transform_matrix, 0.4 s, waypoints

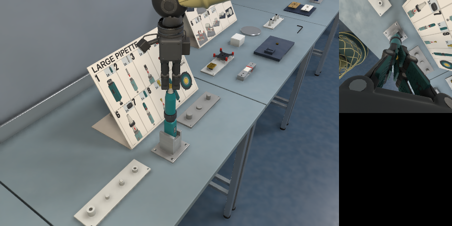R 817 -206 1068, 0 0 -100, 56 -83 0, 5. Camera 418 377 1554, 43 -63 -65, -82 -57 0
matrix: 0.826 0.564 -0.001 0.817 0.564 -0.826 -0.002 -0.206 -0.002 0.001 -1.000 1.068; gripper: 0.005

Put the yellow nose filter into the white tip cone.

matrix: 0.826 0.564 0.000 0.817 0.564 -0.826 -0.001 -0.207 -0.001 0.001 -1.000 1.064; gripper: 0.000
